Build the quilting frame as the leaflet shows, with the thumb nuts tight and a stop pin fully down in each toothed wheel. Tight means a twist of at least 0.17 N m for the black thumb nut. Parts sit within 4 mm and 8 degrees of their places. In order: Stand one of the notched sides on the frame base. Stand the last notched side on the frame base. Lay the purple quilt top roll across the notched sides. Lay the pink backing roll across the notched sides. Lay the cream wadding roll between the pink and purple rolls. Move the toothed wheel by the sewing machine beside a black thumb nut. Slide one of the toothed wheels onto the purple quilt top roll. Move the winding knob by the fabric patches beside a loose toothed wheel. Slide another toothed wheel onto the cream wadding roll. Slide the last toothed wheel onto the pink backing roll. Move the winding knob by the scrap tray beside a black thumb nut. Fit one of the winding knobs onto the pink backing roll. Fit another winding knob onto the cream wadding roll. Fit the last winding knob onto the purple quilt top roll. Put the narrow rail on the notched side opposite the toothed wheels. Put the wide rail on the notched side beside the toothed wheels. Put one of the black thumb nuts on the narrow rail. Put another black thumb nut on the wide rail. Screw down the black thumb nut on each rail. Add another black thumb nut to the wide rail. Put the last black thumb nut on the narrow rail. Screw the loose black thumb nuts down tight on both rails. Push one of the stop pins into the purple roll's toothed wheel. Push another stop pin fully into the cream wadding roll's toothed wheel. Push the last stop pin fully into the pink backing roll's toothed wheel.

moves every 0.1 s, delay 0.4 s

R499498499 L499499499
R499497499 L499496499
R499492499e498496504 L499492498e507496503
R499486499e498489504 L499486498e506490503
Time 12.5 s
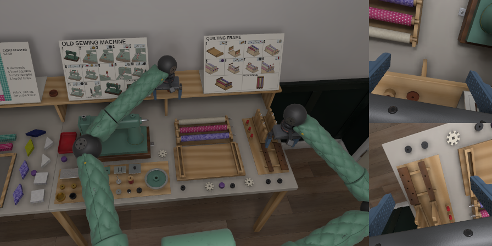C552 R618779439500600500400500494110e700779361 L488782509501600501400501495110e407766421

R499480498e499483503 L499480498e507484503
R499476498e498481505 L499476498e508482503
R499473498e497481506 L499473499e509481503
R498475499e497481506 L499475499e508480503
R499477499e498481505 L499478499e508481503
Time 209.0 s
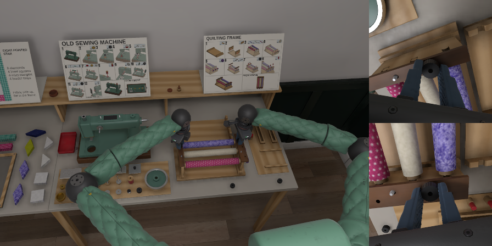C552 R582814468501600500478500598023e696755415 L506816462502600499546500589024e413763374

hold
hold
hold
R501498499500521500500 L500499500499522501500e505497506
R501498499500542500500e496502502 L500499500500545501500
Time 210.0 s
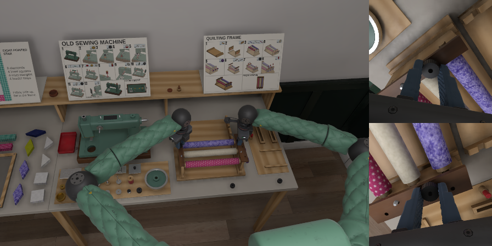C552 R582815467500600500518500598023e696755415 L506816462501600498579501562024e413761375

R501498499500551499500 L500499499500555500500
R501498499500551499500 L500499499500554501500
R501498499500552499500e495505502 L500499499500555501500
R501498499500551500500 L500499499500554500500
R501498499500551500500 L500499499501554500500
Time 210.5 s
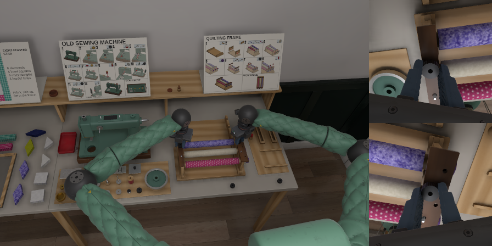C552 R581815468499600499590501543023e696758415 L507816461499600499594500466023e412759375

R500498499500551499500 L500499499501555500500
R500498499500550499500 L500499499500554500500e504496505
R501498499500552499500e495505502 L500499499500555500500
R501499499500551500500 L501498500500555501500
R501499499500551500500 L501498500500555501500
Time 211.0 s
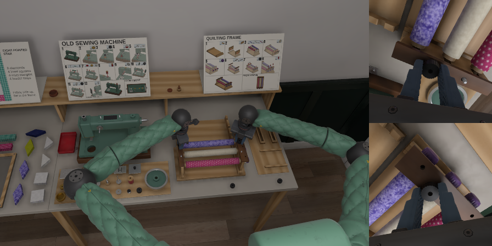C552 R580815469499600500587501451023e696761414 L507816460499600501521502402023e412757375

R501499499500548499500 L500499500500554500500
R501499499500530499500 L500499499500554500500
L500499499500555501500
R501499499501502500500 L500499499500555501500
L500499499500553501500
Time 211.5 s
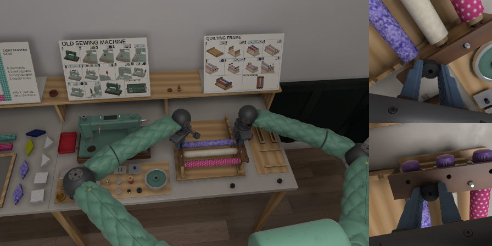C552 R581815470499600500511500401023e696763414 L506816460500600503427502431023e412754375

L500499499500554501500e505496506
L501499500500551501500
L501498500500533501500
hold
hold
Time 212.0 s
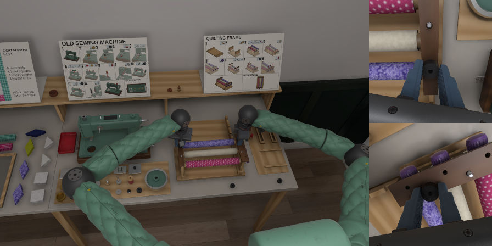C552 R581815470499600500493500400023e696765414 L505816460503600502401503516023e412754375

hold
R500498498500499500515 L500499499500500500514
R500498498500499500513 L500499499500500500513
R501498499501500500500
hold
L501498499
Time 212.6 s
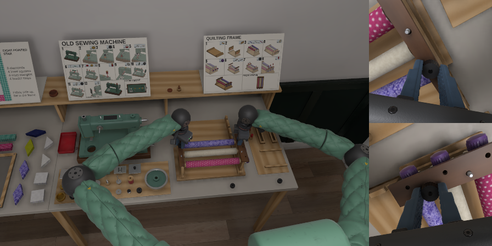C552 R581816470499600500493500400023e696765414 L505816461503600500420502560023e412752375

R500499499
R500499499500488500500e495496503 L501498499501488500500
R500498499500466499500 L501498499500466500500
R501497499500450500500 L500498499500450500500
R501499499500446500500 L500500499500446500500
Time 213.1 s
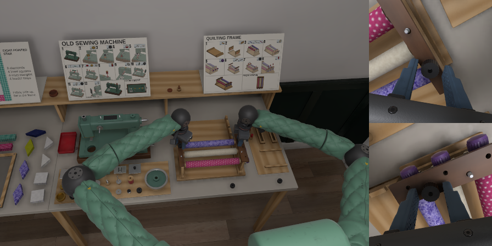C552 R581815470499600501493501400036e696765414 L505816461503600500420502560036e412752375

R501499499500445500500 L500499500500445500500
R500498499500445500500 L501498500499445500500
R500498499500444500500 L501498499499444500500e505503505
R501498499500446500500 L501498498500446500500
R501498499500446500500e496494503 L500497498500446500500
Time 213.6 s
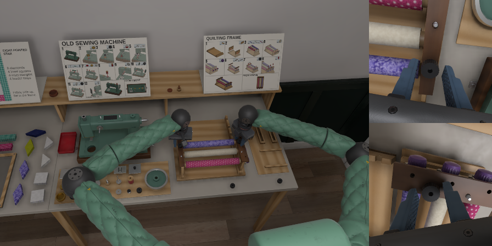C552 R580815469500600500562501421036e696762414 L505816460502600502400502492036e412753375

R501498499500445500500 L500498498500445500500
R500498499500445500500 L500499499500445500500
R500498499500446500500 L500499499500446500500
R501498499500446500500 L500498499500446500500
R501498499500445500500 L501498499500445500500e506506505
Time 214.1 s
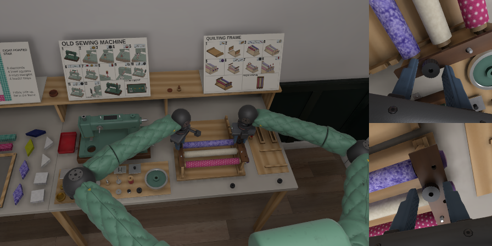C552 R581815468500600500599500513036e696759415 L506816460500600502456501410036e412754375

R501498499500445500500 L501498499500444500500
R500498499500445500500 L501499499500445500500
R500499499500444500500 L501500498499445500500e505505505
R500498499500445500500e495498503 L501499498499445500500
R501498499500446500500 L501498499500445500500
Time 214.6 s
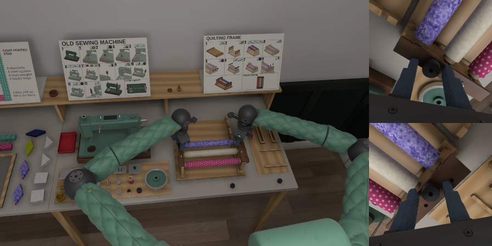C552 R582815468501600500542500591036e696756415 L507816461499600500553501415036e412757375

R500497499500445500500 L501498499500445500500
R500499498500445500500 L501499499500445500500
R500498499500445500500 L501498500500445500500
R501498499499444500500e495498503 L501499500500444500500
R501498499499445500500 L500499499499445500500
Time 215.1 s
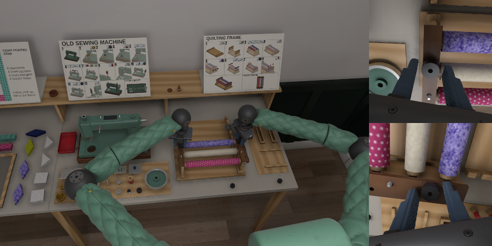C552 R583815468501600500444500583036e696754415 L506816462500600498600500502036e412758375

R501499499500445500500 L500498499499446500500
R501499500501445500500 L500498499500445501500e505506504
R501499500500445500500 L501499499500445501500
R500498499500445499500e493497504 L501498499500445500500
R500498499500457500500 L501498499500457500500
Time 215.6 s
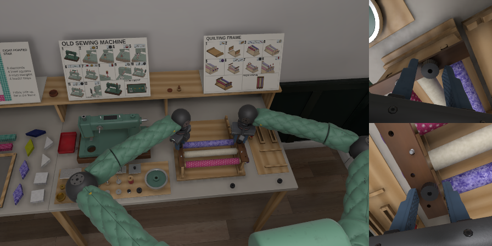C552 R582815469500600500400500495036e696752415 L505816462502600498551501586036e413762375

R500498499500479500500 L500498499500479500500
hold
hold
R501499499500501500479 L501498499500500500479
hold
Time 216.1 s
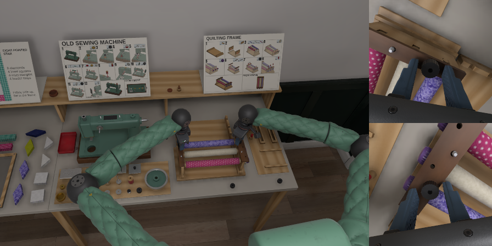C552 R582814470500600501438501421036e696750415 L505816461502600500468501595036e413765374

hold
hold
L500499499
hold
R500499499500512500500 L500499499500513500500
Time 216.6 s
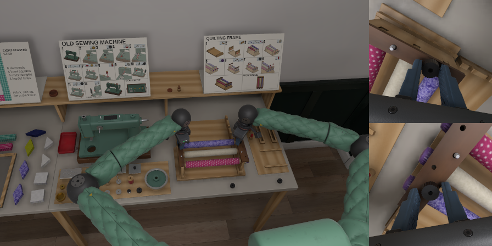C552 R582815470500600501442501419024e696750415 L505816461502600500463501593024e413765374

R500499499500534500490 L500499499500535500500e504496505
R500499499501550500500 L500499499500550500500
R500499499501554500500 L500499499500554500500
R500499499501555500500 L501499499500555500500
R500498499500556501500e496504502 L501499500500555500500
R500498499501555501500 L501499500501555500500e504496505
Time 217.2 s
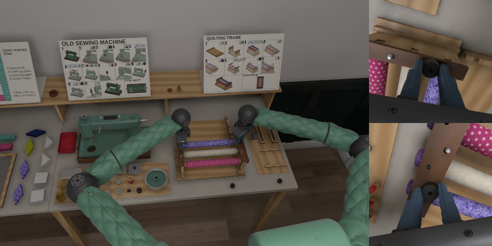C552 R582815470501600500419501441023e696750415 L505816461502600499496501600023e413764374

R500498498501555500500 L501499500501555500500
R500498498500556500500 L501499500500556500500
R501499499500555501500 L500499500500555500500
R501499499501554501500 L500499499501554500500
R501499499501555500500 L500500499501555500500e503496504
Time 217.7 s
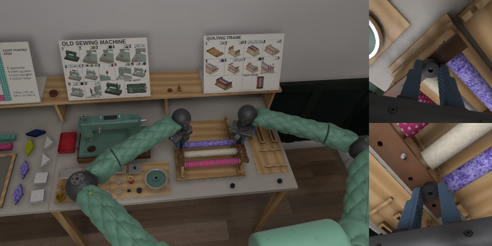C552 R583815469501600501408501539023e696752415 L506816462501600498583501556023e413761375

R500499499501554500500 L500500500501554500500
R500499499501555500500e495507502 L500500500500555500500
R500499499501556501500 L500499500501556500500
R500499499501555501500 L500499500501555500500
R501499500501555500500e495506502 L500499499501555500500
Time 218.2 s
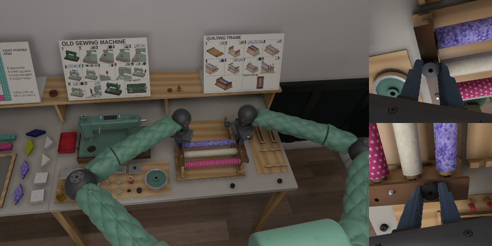C552 R582815468501600499485501599023e696755415 L507816461499600499591501458023e413758375

R501499500500554500500 L500499499500555500500
R501499500501556500500 L500499499500556500500
R501499500501556500500 L501499499500555501500e504496505
R501499500500555500500 L501499499500555501500
R501499499500555499500e495505502 L501499499500555500500
